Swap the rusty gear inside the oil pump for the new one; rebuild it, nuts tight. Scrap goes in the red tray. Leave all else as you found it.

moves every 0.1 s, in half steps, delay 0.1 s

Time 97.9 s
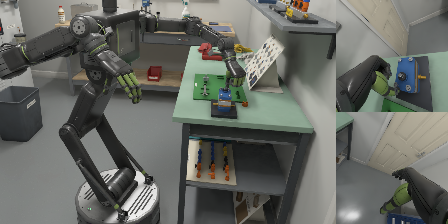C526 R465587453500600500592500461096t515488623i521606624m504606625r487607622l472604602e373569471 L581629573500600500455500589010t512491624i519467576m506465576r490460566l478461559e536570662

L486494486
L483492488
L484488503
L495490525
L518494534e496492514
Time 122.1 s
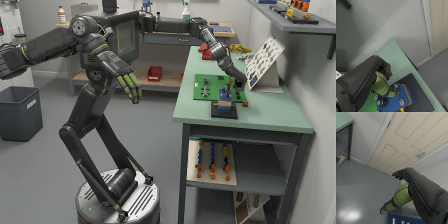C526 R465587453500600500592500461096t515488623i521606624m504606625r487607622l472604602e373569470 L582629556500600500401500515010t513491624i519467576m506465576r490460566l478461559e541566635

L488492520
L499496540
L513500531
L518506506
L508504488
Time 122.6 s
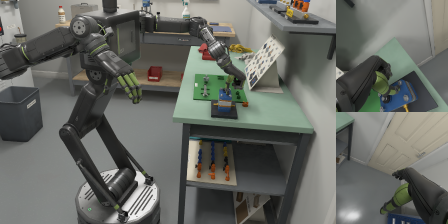C526 R465586454500600499592500461096t515488623i521606624m504606625r487607622l472604602e373569471 L583629561500600500401500515007t515488625i519467576m506465576r490460566l478461559e541567639

L494500484
L495500481
L498500478
L490496485
L483494498
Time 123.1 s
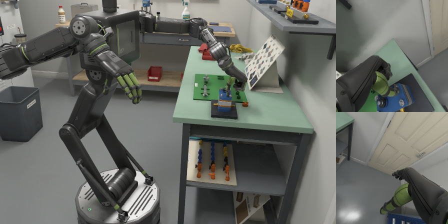C526 R465587453500600500592500461096t515488623i521606624m504606625r487607622l472604602e373569471 L582628556500600500401500515008t514489625i519467576m506465576r490460566l478461559e541567635

L487494522e500490518
L499494540
L514500530
L518506506
L508504488
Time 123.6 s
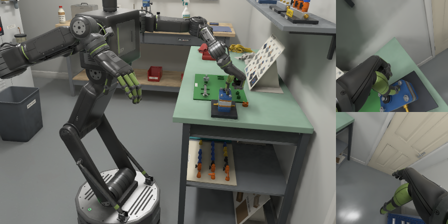C526 R465587454500600499592500461096t515488623i521606624m504606625r487607622l472604602e373568471 L583629561500600500401500515007t514488625i519467576m506465576r490460566l478461559e541566639

L496500483
L495500481
L499498480
L491494486
L482492494
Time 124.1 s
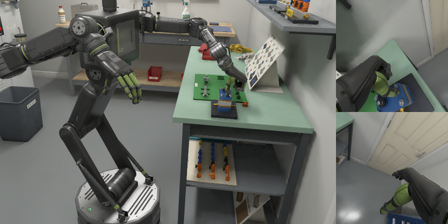C526 R465587453500600500592500461096t515488623i521606624m504606625r487607622l472604602e373568471 L582629556500600500401500515012t512493624i519467576m506465576r490460566l478461559e541567635

L484492500
hold
hold
hold
L502498524
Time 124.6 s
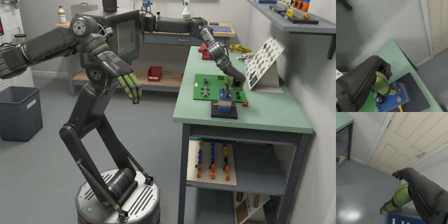C526 R465587453500600500592500461096t515488623i521606624m504606625r487607622l472604602e373568471 L580628556500600500401500515006t515487625i519467576m506465576r490460566l478461559e541566635

L508500540
L516504528
L518506506
L507502489e502496477
L496498483
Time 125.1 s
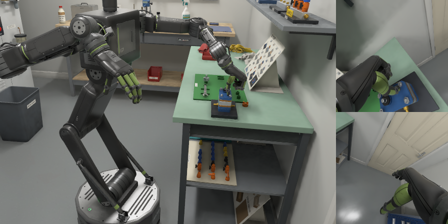C526 R465587454500600500592500461096t515488623i521606624m504606625r487607622l472604602e373568471 L583629560500600500401500514008t514489625i519467576m506465576r490460566l478461559e541567639

L496498480
L499498480
L490496485
L483492496
L488492520
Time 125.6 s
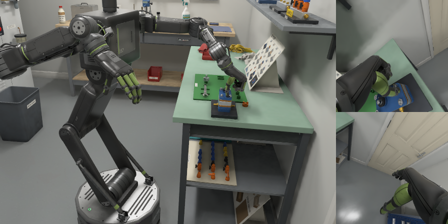C526 R465587453500600500592500461096t515488623i521606624m504606625r487607622l472604602e373568470 L581628556500600500401500515008t514489625i519467576m506465576r490460566l478461559e541566635

L499496540
L513500531
L518504506
L508504488
L493502482
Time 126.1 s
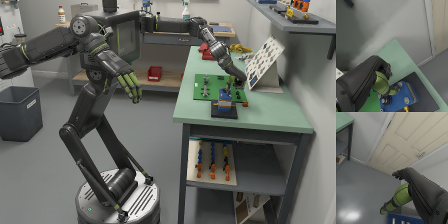C526 R465586454500600499592500461096t515488623i521606624m504606625r487607622l472604602e373569471 L583629560500600500401500515008t513489625i519467576m506465576r490460566l478461559e541566639

L495500481
L499498480
L492496484
L482494494
L488494520e500490518
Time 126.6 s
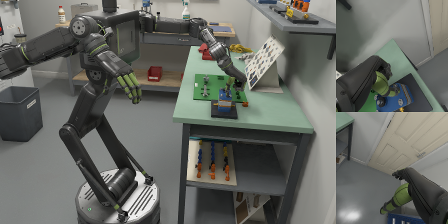C526 R465587453500600500592500461096t515488623i521606624m504606625r487607622l472604602e373568470 L581628556500600500401500515008t514489625i519467576m506465576r490460566l478461559e541567635

L499496540
L513500531
L516506507
L508502488
L496500483
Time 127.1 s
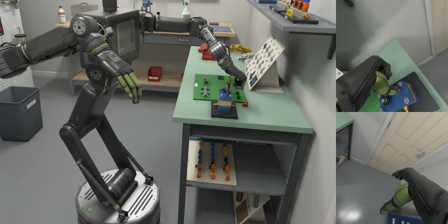C526 R465587454500600499592500461096t515488623i521606624m504606625r487607622l472604602e373568471 L583629560500600500401500515008t513489625i519467576m506465576r490460566l478461559e541566639

L495498481
L499498480
L492496484
L483492496
L488494520
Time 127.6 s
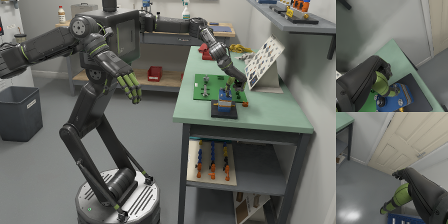C526 R465587453500600500592500461096t515488623i521606624m504606625r487607622l472604602e373568471 L581628556500600500401500515009t514490625i519467576m506465576r490460566l478461559e541567635

L499496540
L512500529
L518504506
L508504488
L496500483e500496479
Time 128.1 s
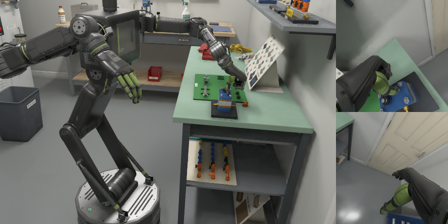C526 R465587454500600499592500461096t515488623i521606624m504606625r487607622l472604602e373568471 L583629560500600500401500515008t512489624i519467576m506465576r490460566l478461559e541567638

L495498481
L499498480
L490496485
L483492496
L488492520
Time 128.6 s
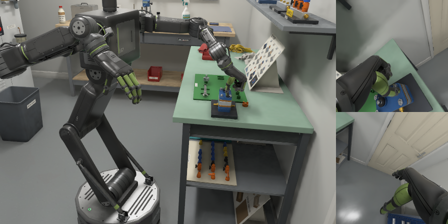C526 R465587453500600500592500461096t515488623i521606624m504606625r487607622l472604602e373568471 L581628556500600500401500515009t514490625i519467576m506465576r490460566l478461559e541566635

L499496540
L512500529
L518504506
L508504488
L496500483
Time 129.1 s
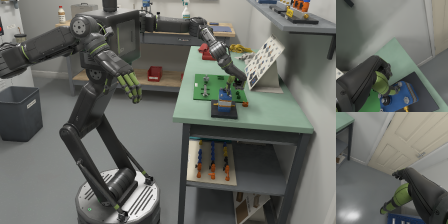C526 R465587454500600499592500461096t515488623i521606624m504606625r487607622l472604602e373568471 L583629560500600500401500515008t512489624i519467576m506465576r490460566l478461559e541567638

L495498481
L499498480
L492496484
L483492496e502490493
Re502502499 L488492520
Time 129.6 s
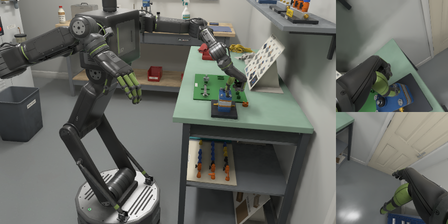C526 R465587453500600500592500461096t515488623i521606624m504606625r487607622l472604602e373568471 L581628556500600500401500515009t514490625i519467576m506465576r490460566l478461559e541567635

L499496540
L514498530
L516508507
L507502489
L496498483
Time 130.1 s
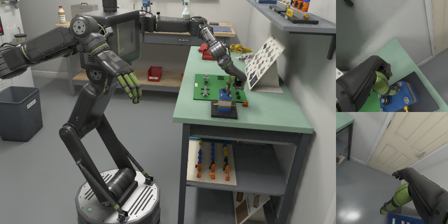C526 R465587454500600499592500461096t515488623i521606624m504606625r487607622l472604602e373568471 L583629560500600500401500515008t512489624i519467576m506465576r490460566l478461559e541566638

L496498480
L498498478
L492494484
L484490493
L486492499
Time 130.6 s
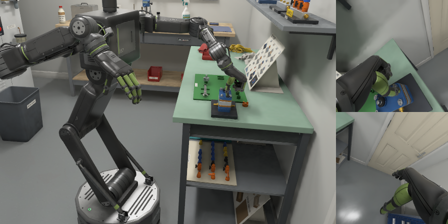C526 R465587453500600500592500461096t515488623i521606624m504606625r487607622l472604602e373568471 L581628555500600500401500515008t514489625i519467576m506465576r490460566l478461559e541566635

L493496504
hold
hold
L502498524
L506498542
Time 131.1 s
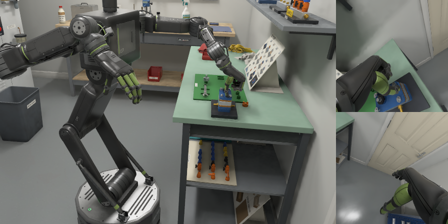C526 R465587453500600500592500461096t515488623i521606624m504606625r487607622l472604602e373568471 L580628556500600500401500515006t515487625i519467576m506465576r490460566l478461559e541566635

L514502530
L519504505
L508502488
L494500484
L495500481
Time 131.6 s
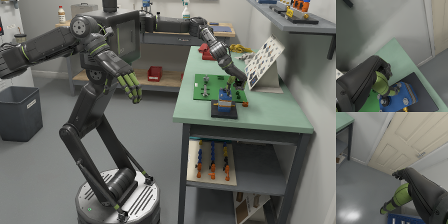C526 R465587453500600500592500461096t515488623i521606624m504606625r487607622l472604602e373568471 L583629559500600500401500515008t511489624i519467576m506465576r490460566l478461559e541566638

L499498480
L492494484
L483490496
L485490523
L496494545
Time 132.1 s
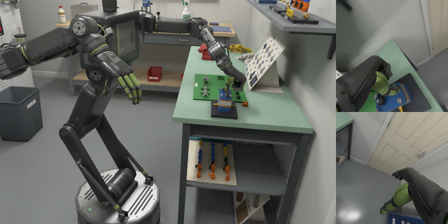C526 R465587453500600500592500461096t515488623i521606624m504606625r487607622l472604602e373568471 L580628557500600500401500515007t515488625i519467576m506465576r490460566l478461559e541566637

L511500538
L517506514e500498503
L511506488
L501500473
L497498471
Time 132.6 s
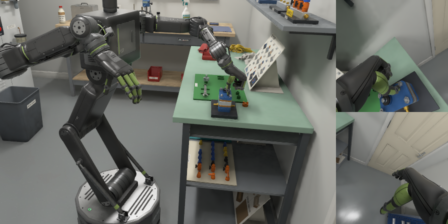C526 R465587453500600500592500461096t515488623i521606624m504606625r487607622l472604602e373569471 L583629559500600500401500514007t511488624i519467576m506465576r490460566l478461559e541566638

L499498474
L501494476
L500492482
L489490496
L477490514
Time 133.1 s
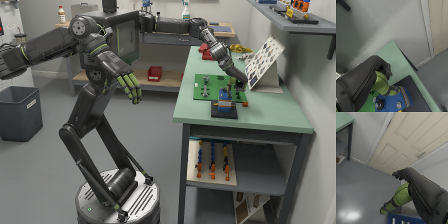C526 R465587453500600500592500461096t515488623i521606624m504606625r487607622l472604602e373568470 L582628554500600500401500515007t515488625i519467576m506465576r490460566l478461559e541566633

L482492538
L497498552
L514504538e499496527
L520508512
L513506487
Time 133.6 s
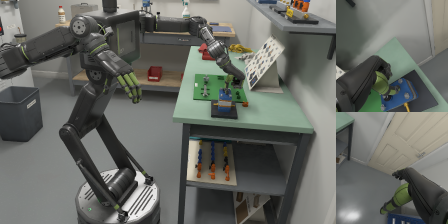C526 R465586454500600499592500461096t515488623i521606624m504606625r487607622l472604602e373568471 L583628562500600500401500515006t515487625i519467576m506465576r490460566l478461559e541566640

L499502474
L498498473
L501498476
L501494476
L500492482
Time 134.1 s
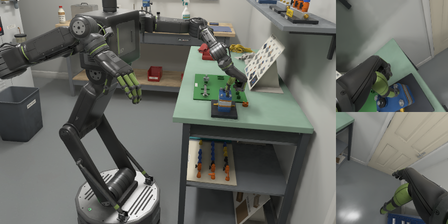C526 R465587453500600500592500461096t515488623i521606624m504606625r487607622l472604602e373568471 L583629556500600500401500515013t511494624i519467576m506465576r490460566l478461559e541567635

L489490496
L476490515
L482492538
L497498552
L514504538e499496527
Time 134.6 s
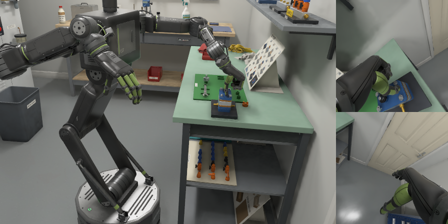C526 R465587453500600500592500461096t515488623i521606624m504606625r487607622l472604602e373568471 L580627560500600500401500514006t515487625i519467576m506465576r490460566l478461559e541566640

L520508512
L514504491
L500502482
L495498481
L494498484
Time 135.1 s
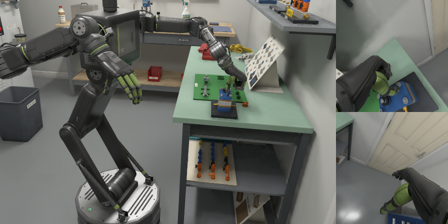C526 R465587453500600500592500461096t515488623i521606624m504606625r487607622l472604602e373568471 L583629559500600500401500515009t511490624i519467576m506465576r490460566l478461559e541566638

hold
hold
hold
hold
hold
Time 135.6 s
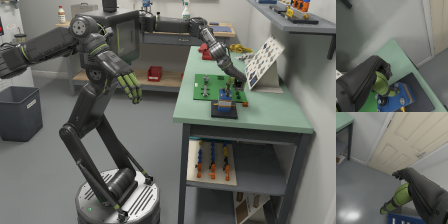C526 R465587453500600500592500461096t515488623i521606624m504606625r487607622l472604602e373568471 L582629558500600500401500515011t511491624i519467576m506465576r490460566l478461559e541566636

L503498495
L505496488
L504494483
L500492484
L487490497
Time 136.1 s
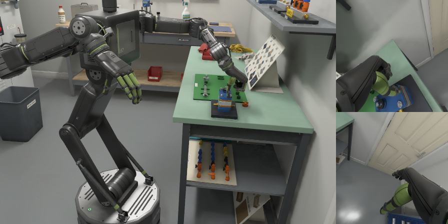C526 R465587453500600500592500461096t515488623i521606624m504606625r487607622l472604602e373568471 L583628554500600500401500515008t515489625i519467576m506465576r490460566l478461559e541566633

L476490515
L484492537
L498498551
L514504538e499496524
L520508512
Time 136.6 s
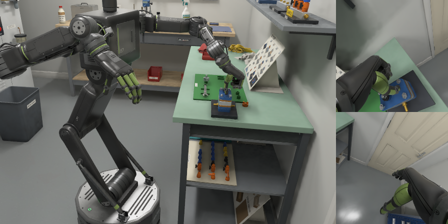C526 R465587453500600500592500461096t515488623i521606624m504606625r487607622l472604602e373568471 L581627561500600500401500514006t515487625i519467576m506465576r490460566l478461559e541566640

L514506491
L500504484
L495498481
L494498484
L497498490
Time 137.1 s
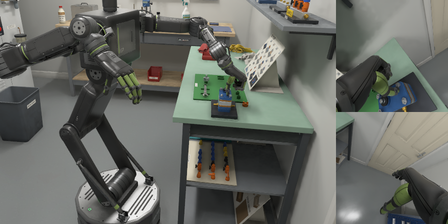C526 R465587453500600500592500461096t515488623i521606624m504606625r487607622l472604602e373568471 L582629558500600500401500515010t511491624i519467576m506465576r490460566l478461559e541566637

hold
hold
hold
hold
L503498495
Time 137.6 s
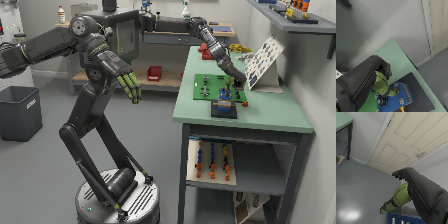C526 R465587453500600500592500461096t515488623i521606624m504606625r487607622l472604602e373568471 L582629558500600500401500515011t512492624i519467576m506465576r490460566l478461559e541566636

L507496489
L504494483
L500492484
L486490499
L476490515
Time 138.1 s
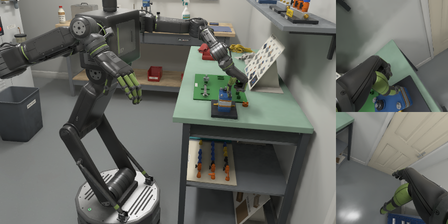C526 R465587453500600500592500461096t515488623i521606624m504606625r487607622l472604602e373568471 L582628554500600500401500515007t515488625i519467576m506465576r490460566l478461559e541566633

L484494537
L498498551
L514504538e499496524
L522508513
L514506491
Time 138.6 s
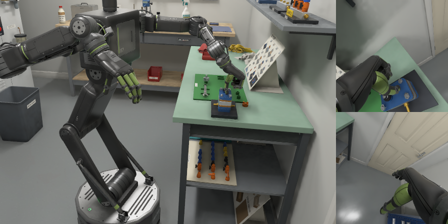C526 R465587454500600500592500461096t515488623i521606624m504606625r487607622l472604602e373568471 L583628562500600500401500515006t515487625i519467576m506465576r490460566l478461559e541566640

L500502482
L493498482
L493498485
L497498490
hold
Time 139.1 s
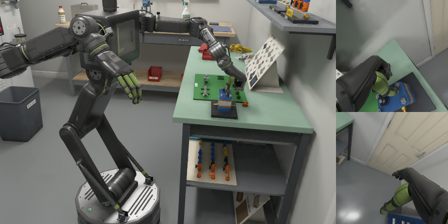C526 R465587453500600500592500461096t515488623i521606624m504606625r487607622l472604602e373568471 L582629558500600500401500515010t511491624i519467576m506465576r490460566l478461559e541566637

hold
hold
hold
L503498495
L505496488
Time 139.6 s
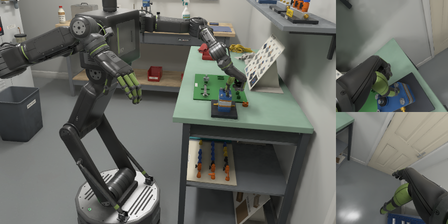C526 R465587453500600500592500461096t515488623i521606624m504606625r487607622l472604602e373568471 L582629557500600500401500515012t511493624i519467576m506465576r490460566l478461559e541566636

L503494482
L500492484
L487490497
L476490515
L484492537
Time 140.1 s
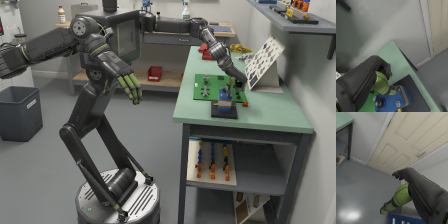C526 R465587453500600500592500461096t515488623i521606624m504606625r487607622l472604602e373568471 L580627555500600500401500515006t515487625i519467576m506465576r490460566l478461559e541566635

L498498551
L514504538e499496524
L522508513
L514506491
L500502482
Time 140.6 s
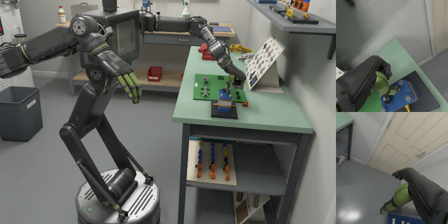C526 R465587453500600500592500461096t515488623i521606624m504606625r487607622l472604602e373568471 L583629561500600500401500515006t515487625i519467576m506465576r490460566l478461559e541566639

L493498482
L493498485
L497498490
hold
hold
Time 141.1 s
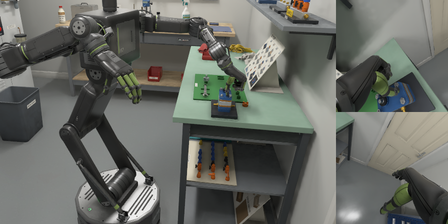C526 R465587453500600500592500461096t515488623i521606624m504606625r487607622l472604602e373568471 L582629558500600500401500515010t512491624i519467576m506465576r490460566l478461559e541566637

hold
hold
L493496504
L484494500
L483492501
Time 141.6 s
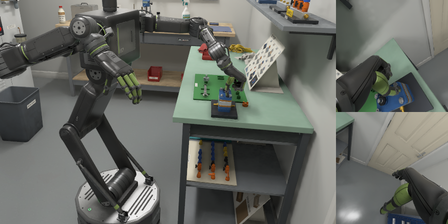C526 R465587453500600500592500461096t515488623i521606624m504606625r487607622l472604602e373568471 L581628557500600500401500514007t515488625i519467576m506465576r490460566l478461559e541566636

L487492503
hold
L497496503
hold
hold
L491482505
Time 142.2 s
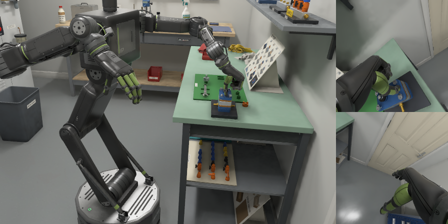C526 R465587453500600500592500461096t515488623i521606624m504606625r487607622l472604602e373568471 L579628557500600500401500514006t515487625i519467576m506465576r490460566l478461559e541566637

L478470505
L460480508
L445500509e501492507
L458514509e500500503
L484518506
